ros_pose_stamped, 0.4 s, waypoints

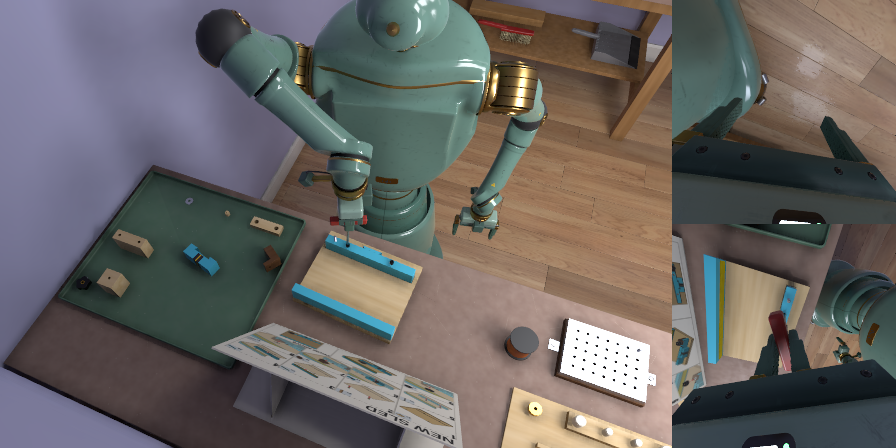R 389 -63 978, 1 -1 -100, -98 -22 0, 15. L 21 302 416, 0 0 -100, 0 100 0, 110. Base. Camera 946 33 1871, -52 -12 -85, -17 99 -3
right_pose: {position: {x: 0.3890, y: -0.0630, z: 0.9782}, orientation: {x: 0.780, y: -0.626, z: 0.007, w: 0.003}}
right_gripper: {position: 0.0151}
left_pose: {position: {x: 0.0211, y: 0.3020, z: 0.4158}, orientation: {x: 0.000, y: -1.000, z: 0.000, w: 0.000}}
left_gripper: {position: 0.1100}
base: {forward: 0.0000, left: 0.0000, turn_left: 0.000}

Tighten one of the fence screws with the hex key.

right_pose: {position: {x: 0.3891, y: -0.0631, z: 0.9791}, orientation: {x: 0.866, y: -0.499, z: 0.006, w: 0.002}}
right_gripper: {position: 0.0000}
left_pose: {position: {x: 0.0213, y: 0.3020, z: 0.4160}, orientation: {x: 0.000, y: -1.000, z: 0.000, w: 0.001}}
